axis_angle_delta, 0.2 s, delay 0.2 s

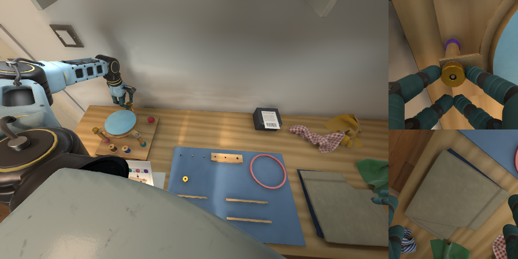R 378 -439 283, 0 0 -100, 50 87 0, 112, tips 19 -66 131, 19 66 131, -19 66 131, -19 -66 131. L 410 607 142, -2 7 -100, -98 -21 0, 23, tips 19 19 131, 19 -20 132, -19 -7 132, -19 7 132. Base. Head 29 57. Camera 114 34 716, 47 26 -84, 48 -88 0

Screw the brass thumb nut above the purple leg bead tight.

right position: 0.0 0.0 0.0; index: 0.0 0.0 0.0; middle: 0.0 0.0 0.0; ring: 0.0 0.0 0.0
left position: 1.2 -0.2 0.0; rotation: 0.00 0.00 -1.00 39.6; gripper: 0.5; thumb: 0.0 -1.2 -0.4; index: 0.0 1.8 -0.7; middle: 0.0 1.3 -0.8; ring: 0.0 -1.3 -0.8
head: 0.0 -0.1
